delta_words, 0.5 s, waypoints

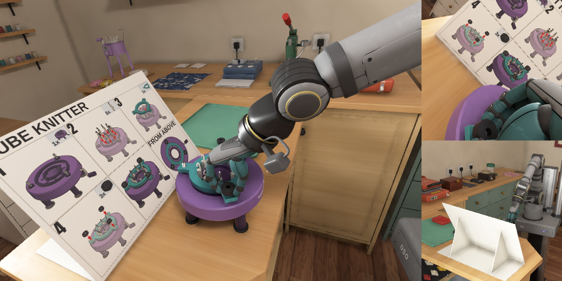R -1 304 327, 0 100 0, -91 0 41, 20, tips 14 23 104, 17 55 105, 4 55 105. Base. Camera 425, -6 52 85, 99 11 0

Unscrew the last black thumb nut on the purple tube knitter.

R right 1 ccw 30 close 15t500515496i500491498m500494498
